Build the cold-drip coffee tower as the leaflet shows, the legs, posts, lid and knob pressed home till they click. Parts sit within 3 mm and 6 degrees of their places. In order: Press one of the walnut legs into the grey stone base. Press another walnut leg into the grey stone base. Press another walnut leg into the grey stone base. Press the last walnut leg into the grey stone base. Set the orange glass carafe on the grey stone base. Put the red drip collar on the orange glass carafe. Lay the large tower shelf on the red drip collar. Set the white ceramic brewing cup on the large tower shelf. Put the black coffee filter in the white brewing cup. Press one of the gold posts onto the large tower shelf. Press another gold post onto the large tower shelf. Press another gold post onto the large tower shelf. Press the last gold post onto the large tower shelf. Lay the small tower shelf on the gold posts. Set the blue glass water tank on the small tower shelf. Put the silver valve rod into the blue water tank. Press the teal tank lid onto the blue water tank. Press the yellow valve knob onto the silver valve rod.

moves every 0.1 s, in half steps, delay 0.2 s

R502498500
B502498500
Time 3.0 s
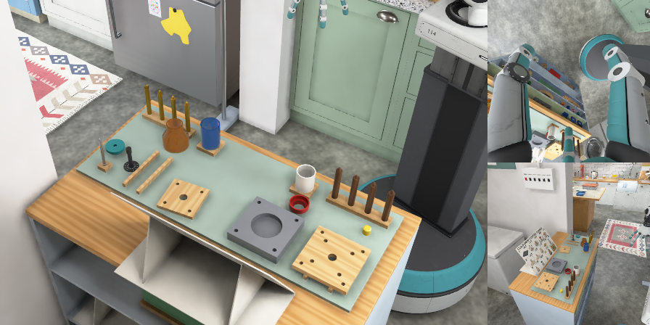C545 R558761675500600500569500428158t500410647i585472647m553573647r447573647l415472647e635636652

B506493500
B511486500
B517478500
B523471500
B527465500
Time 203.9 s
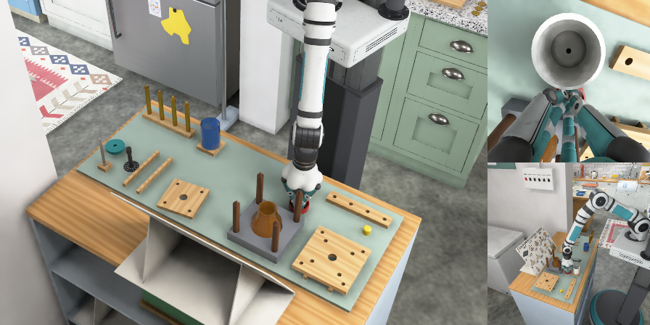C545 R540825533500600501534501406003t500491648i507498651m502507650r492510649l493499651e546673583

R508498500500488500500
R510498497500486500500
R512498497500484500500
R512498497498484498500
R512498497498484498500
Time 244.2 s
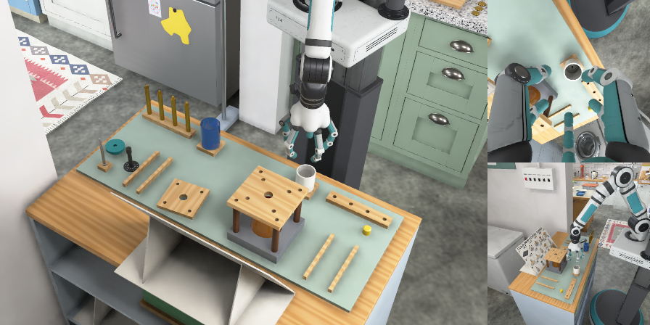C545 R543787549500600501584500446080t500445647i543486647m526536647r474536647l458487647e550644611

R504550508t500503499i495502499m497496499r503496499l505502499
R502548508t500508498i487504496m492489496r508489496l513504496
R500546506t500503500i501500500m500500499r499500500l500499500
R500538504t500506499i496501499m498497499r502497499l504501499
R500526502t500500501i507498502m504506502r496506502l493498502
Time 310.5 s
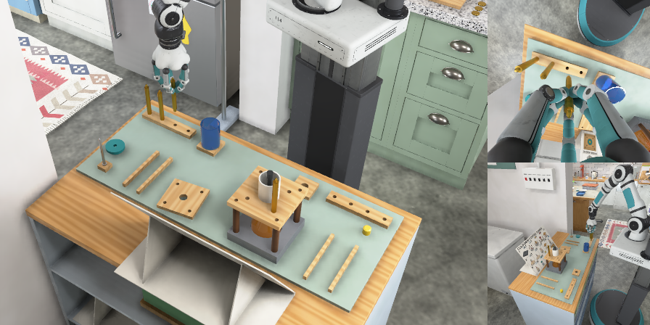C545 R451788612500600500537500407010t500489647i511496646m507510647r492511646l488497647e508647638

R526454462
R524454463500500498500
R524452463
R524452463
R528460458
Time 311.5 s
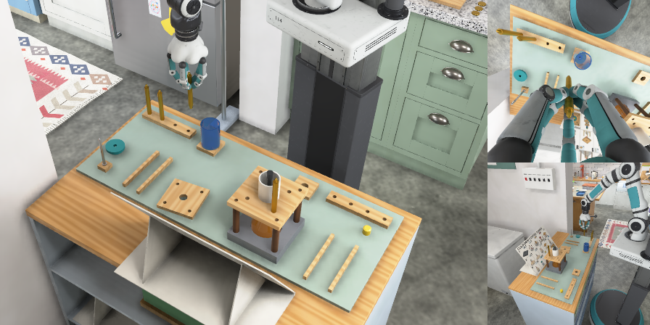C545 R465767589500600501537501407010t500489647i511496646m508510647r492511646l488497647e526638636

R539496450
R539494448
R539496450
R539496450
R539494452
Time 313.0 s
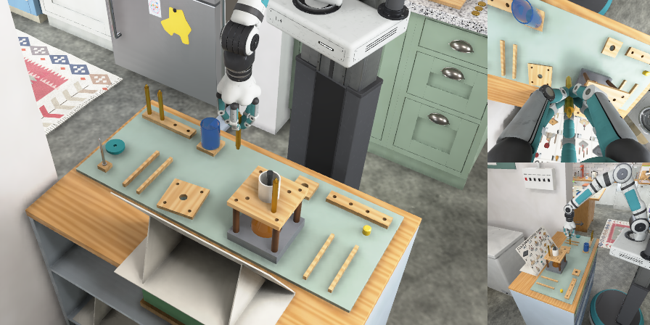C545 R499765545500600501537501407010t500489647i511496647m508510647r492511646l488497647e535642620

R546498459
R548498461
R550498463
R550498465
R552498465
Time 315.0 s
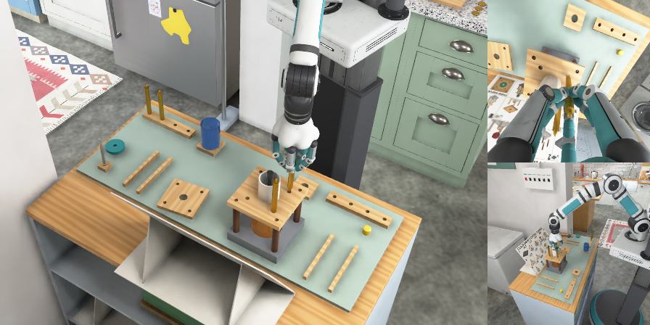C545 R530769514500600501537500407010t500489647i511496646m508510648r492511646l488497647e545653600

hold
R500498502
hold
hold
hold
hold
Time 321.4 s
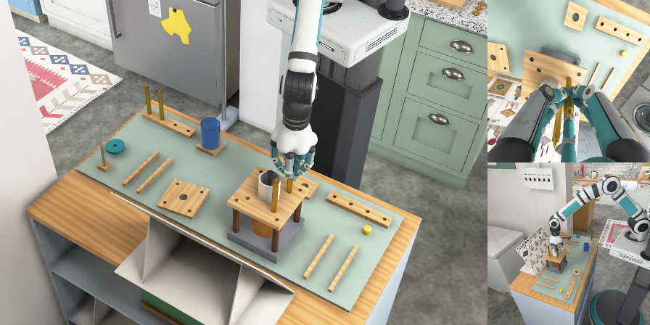C545 R530774514500600500537500407009t500488647i511496646m508510647r492511646l488497647e544655598

Rt500499500i500500499m500501500r499500500l499500500
Ri501500500
Rt500499499m500500499r500500499
Ri500500499m500500499r500501499l500500499
Rt500497499i502499499m501502499r499502499l497499499
Rt500493500i506498499m503506499r496506500l493498499
Rt500494500i507498500m503506499r496505501l494498500
Ri504499501m502503500r498503501l496498500
Rr500500501l499499500
hold
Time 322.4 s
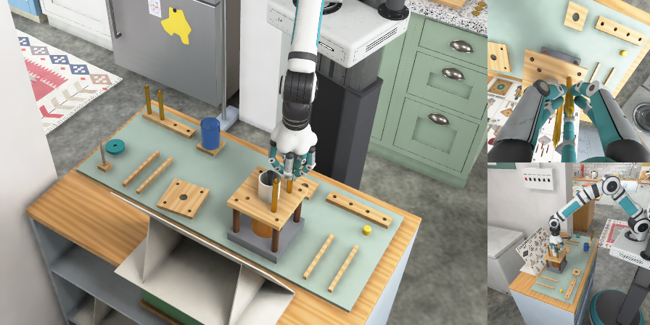C545 R530774514500600500537500407023t500481646i517494646m511515646r488516646l482495646e544655598

hold
hold
R500476504
R500452506
R497428512
R489420521
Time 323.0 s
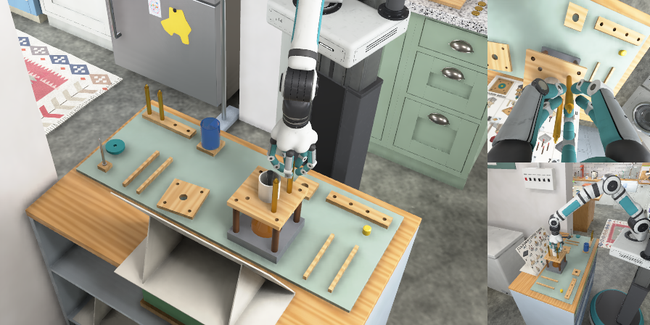C545 R530770514500600500537500407024t500480646i519494647m512516647r488516647l481494646e544654599

R470438542
R454466563
R444486571
R442498576
R440506576
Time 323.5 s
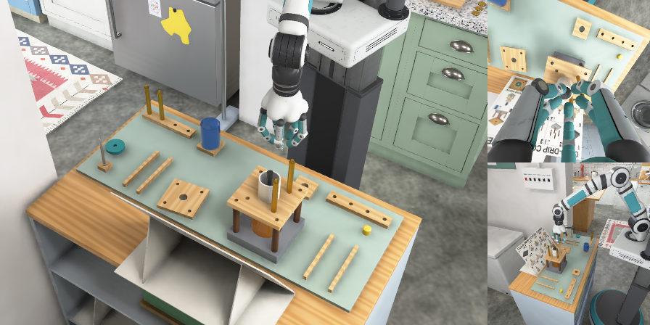C545 R522756524500600500537500407024t500480646i519494647m512516647r488516647l481494646e544645610

R440508574
R440512574
R440516576
R440514576
R440512576
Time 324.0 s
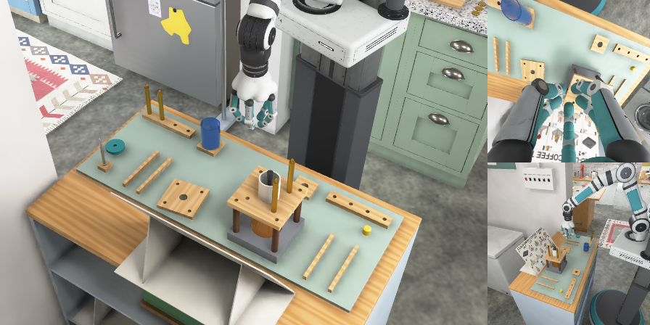C545 R505759544501600500537500407024t500480646i519494647m512516647r488516647l481494646e539640621

R440512576
R438514578
R438514578
R438514576
R438514576
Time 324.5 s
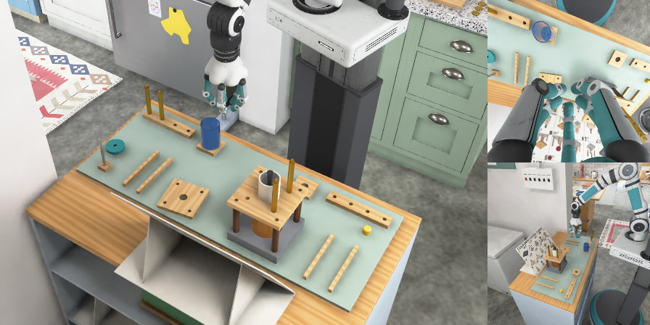C545 R488763564501600500537500407024t500480646i519494647m512516647r488516647l481494646e535638629

R438514576
R438514576
R438514576
R438514576
R440516578
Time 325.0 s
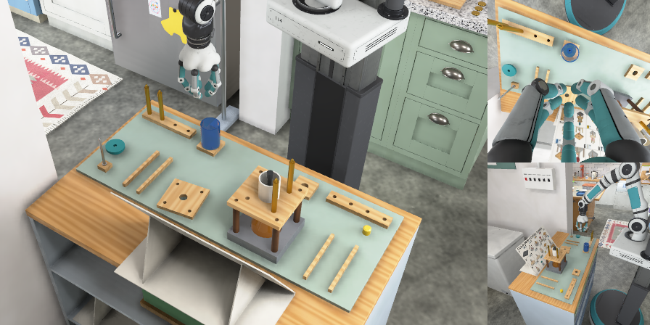C545 R471767583501600500537500407024t500480646i519494647m512516647r488516647l481494646e529638634

R442516578
R444514575
R442514574
R442516574
R444522571
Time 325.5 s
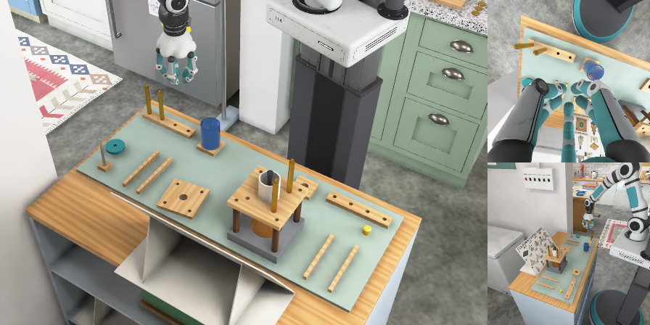C545 R454772603501600500537500407024t500480646i519494647m512516647r488516647l481494646e520640639

R448530565
R461554548
R474574534
R485568519
R493548510
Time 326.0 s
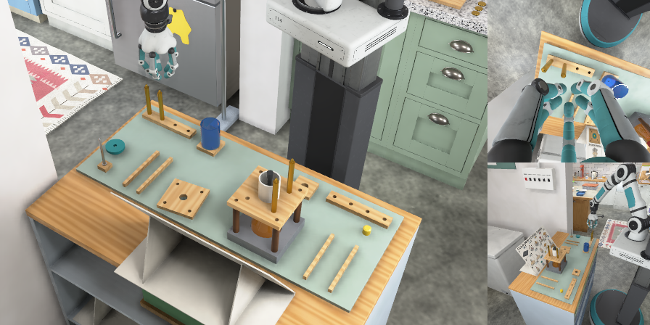C545 R441783619501600500537500407024t500480646i519494647m512516647r488516647l481494646e508645642

R498530506
R502520504
R502520502
R502526502
R502528500
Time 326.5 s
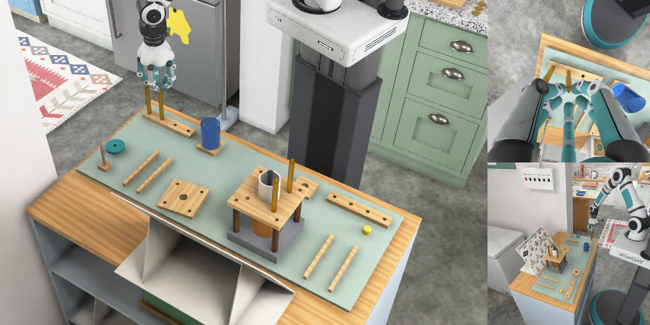C545 R439794621500600500537500407024t500480646i519494647m512516647r488516647l481494646e500652641

R502526500
R502526502
R502528502
R502528500
R502526500
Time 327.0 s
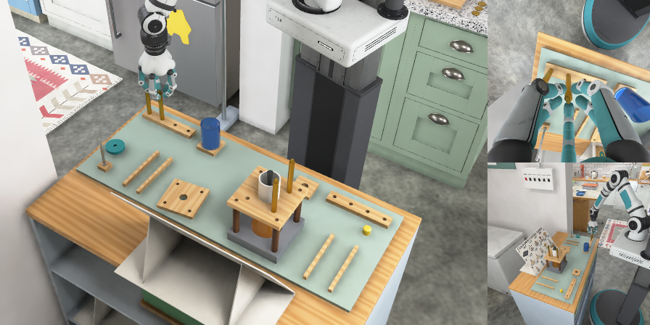C545 R439802621500600500537500407024t500480646i519494647m512516647r488516647l481494646e496656640

R502520500
R502514500
hold
hold
hold
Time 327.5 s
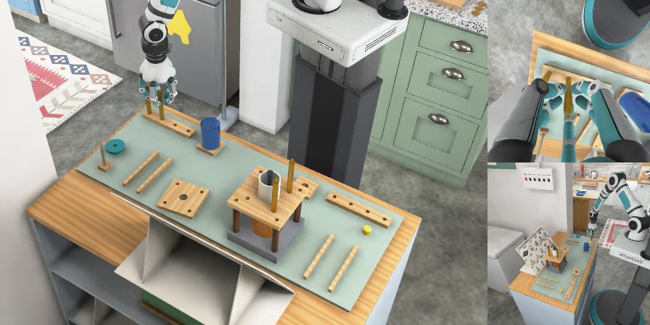C545 R439808621500600500537500407024t500480646i519494647m512516647r488516647l481494646e492660638

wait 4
R504500500
hold
hold
hold
Rt500502500i497501500m498497500r502497500l503501500
Rt500504500i495502500m497496500r503496500l504501500
Rm497496500r503496500l504501500
Rt500504501i495502500m497496500r503496500l505502500
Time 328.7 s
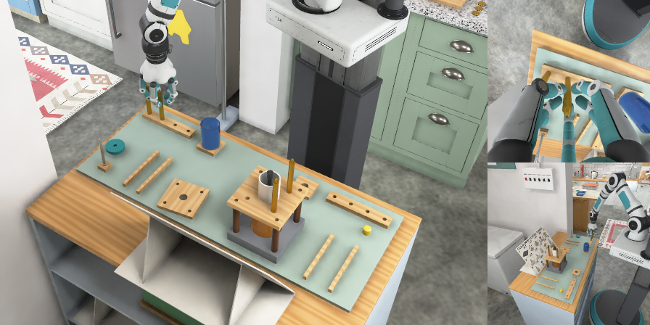C545 R439808621500600500537500407023t500480646i518494647m512516647r489516647l482494646e492660638

Rt500504501i495502500m497496500r503496500l504502500
Rt500504500i495502500m497496500r503495500l505502500
Rt500504500i499500500m497495500r501499500l501500500
Rt500503498i495501497m497496497r503495497l505501497
Rt500507496i490503494m495492494r506492494l509503494
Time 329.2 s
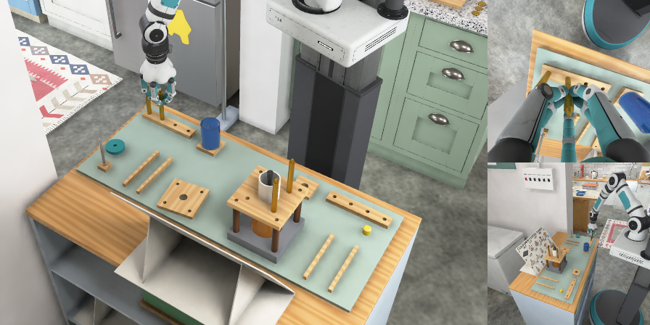C545 R439808621500600500537500407012t500486647i513496648m508511647r492511648l486496647e492660638

Rt500510494i486505491m492489491r509488491l514505492
Rl512505493
Rt500509495m493490493l512504493
hold
Rr508489492
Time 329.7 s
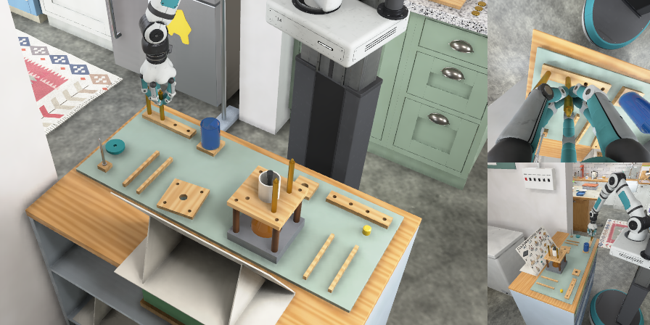C545 R439808621500600500537500407009t500487647i512496647m507510647r493510647l488496647e492660638

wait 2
R502494502
R502492502
R502490502
R502488502
R502486500
R500486500
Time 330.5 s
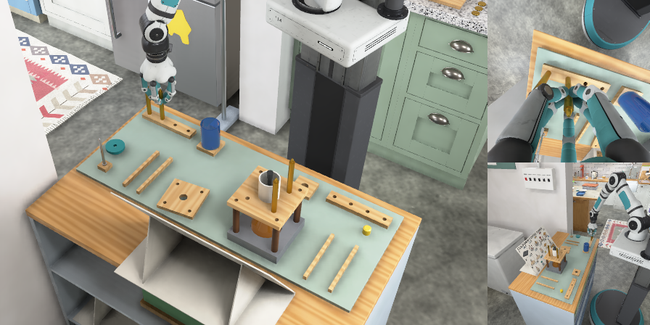C545 R439807621500600500537500407009t500487647i512496647m507510647r493510647l488496646e493659638

R500488500
R502488500
R502490502
R502492502
R500494502
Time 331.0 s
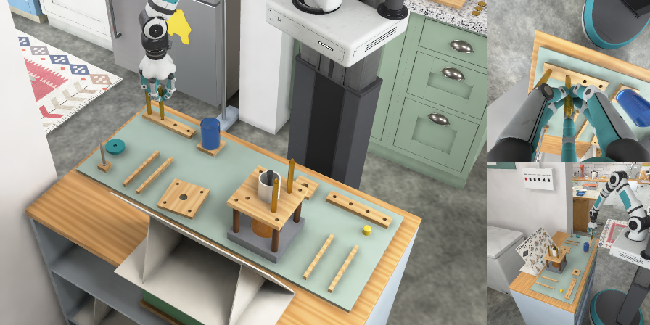C545 R439804621500600500537500407009t500487647i512496647m507510647r493510647l488496646e494657639

hold
hold
hold
R502482502i487503493m492490493
R500464502
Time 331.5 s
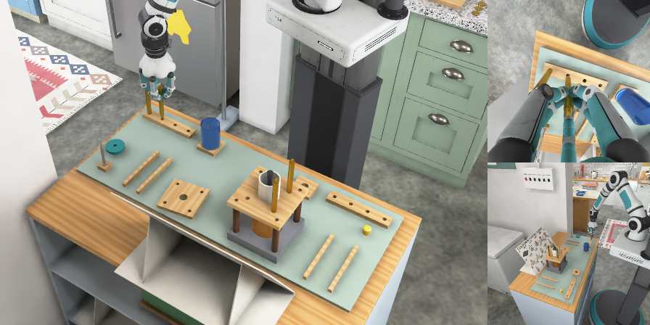C545 R439803621500600500537500407009t500487647i512496647m507510647r493510647l488496646e495657639

R500450500
R504442498
R511440485500498500500
R518444471500494500500
R522452461500492500500
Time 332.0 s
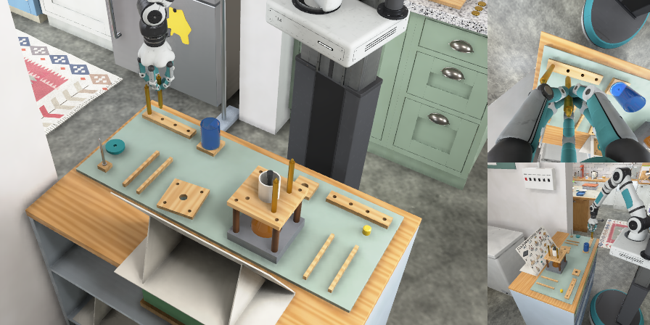C545 R439791620500600500537500407009t500487647i512496647m507510647r493510647l488496647e500651641

R524456459500492500500
R525458456500492500500
R527458456500490498500
R526456458500490498500
R524454459500492500500
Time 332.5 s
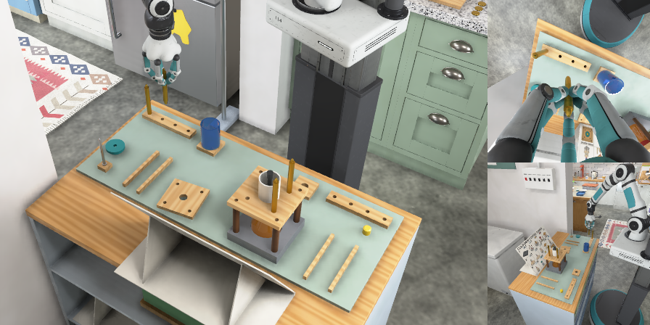C545 R445779609500600501544501410009t500487647i512496647m507510647r493510647l488496647e510645639

R525458456500492500500
R525464454498492500500
R527474450
R529486446
R529494442500500498500
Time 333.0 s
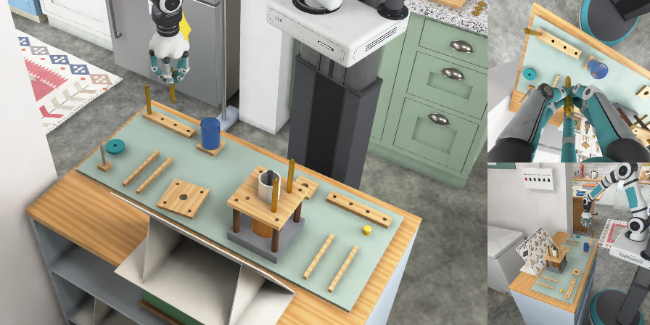C545 R452768596499600500550501414009t500487647i512496647m507510647r493510647l488496647e519641637

R529498442
R529498444
R529498446
R529496446i488504492r507489492l512505493
R529496442
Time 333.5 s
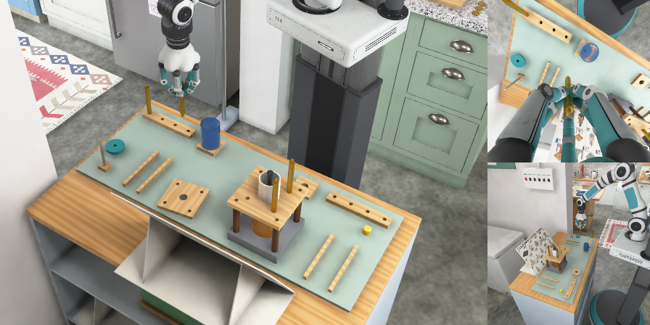C545 R460768580500600501550501414009t500487647i512496647m507510647r493510647l488496647e522641632

R529498442
R529498442
R529496444
R527494444
R527494444
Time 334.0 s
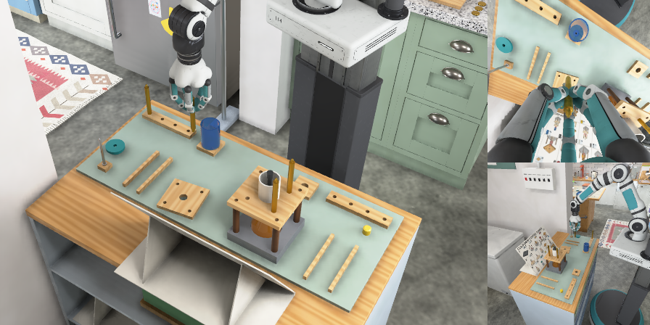C545 R468767564500600501550501414009t500487647i512496646m507510647r493510647l488496647e523643625

R527496444
R529494444
R529494446
R529494446
R529494444
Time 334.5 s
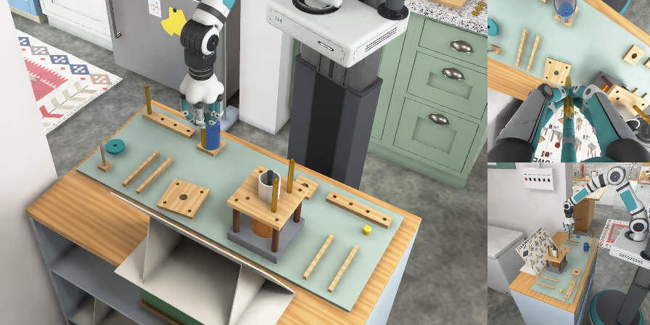C545 R476766548500600501550501414009t500487647i512496646m507510647r493510647l488496647e525646617

R529494444
R529496446
R529496446
R529494444
R531496444
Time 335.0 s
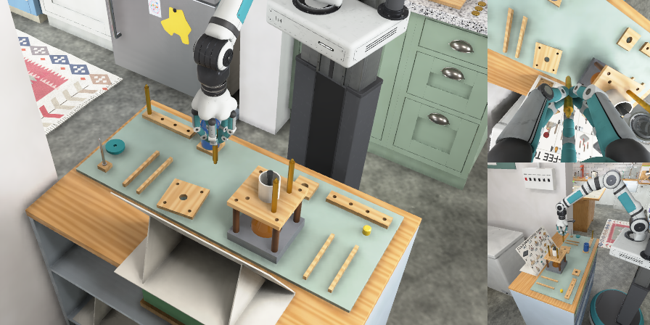C545 R484766532500600501551501414009t500487647i512496646m507510647r493510647l488496647e527650610

R535498448
R543500453
R548504459
R550504461i489504494m493490492
R546502461
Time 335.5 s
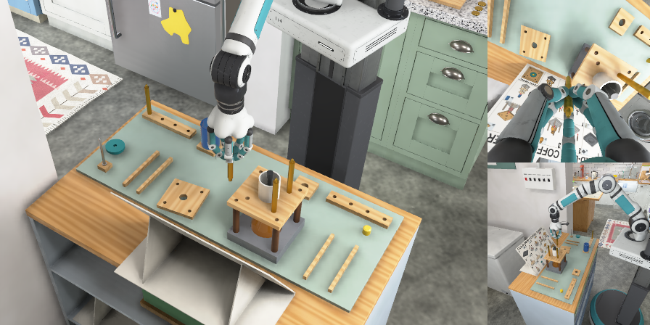C545 R494766517500600501550501414009t500487647i512496646m507510647r493510647l488496647e530656601

R536500470
R525500482
R512500493
R502502500
R498506504
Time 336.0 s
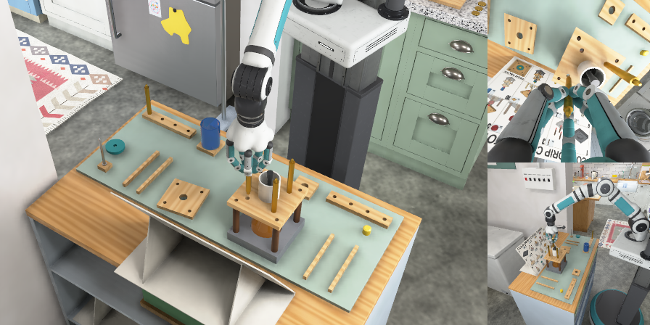C545 R504767509500600501551500414009t500487647i512497647m507510646r493510647l488496646e534659596

R500506504
R500508504
R500506504
R498504504
R498502504
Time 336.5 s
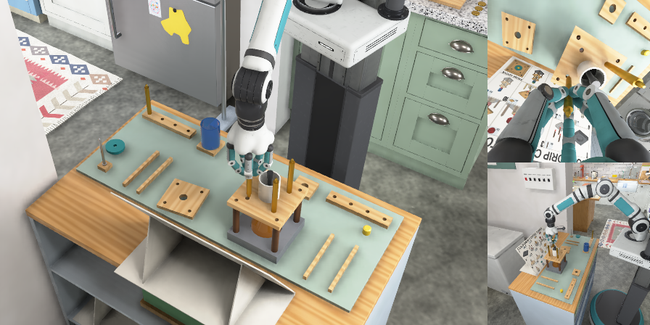C545 R504769509500600501550500414009t500487647i512497647m507510646r493510647l488496646e534660595

hold
hold
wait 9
R496498506
R494498506
hold
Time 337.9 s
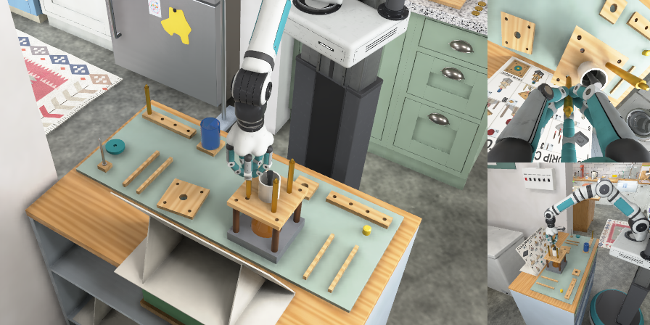C545 R504770509500600500551500414009t500487647i512497647m507510646r493510647l488496646e533661595

hold
hold
Rt500509495i488503494m492491494r507490493
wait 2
R500498502
R500500502
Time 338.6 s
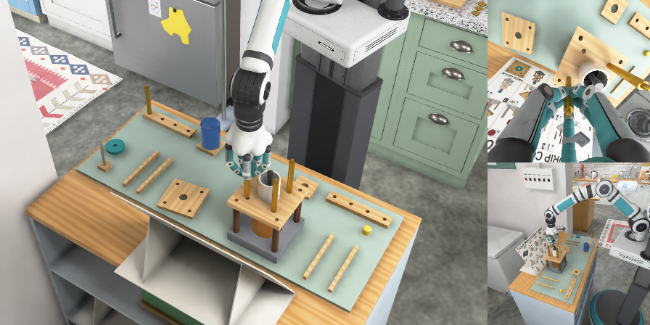C545 R503770509500600500550500414009t500487647i512497647m507510647r493510647l488496646e533661595

R500502502
R500502502
R500502504
R500504504
R500506504
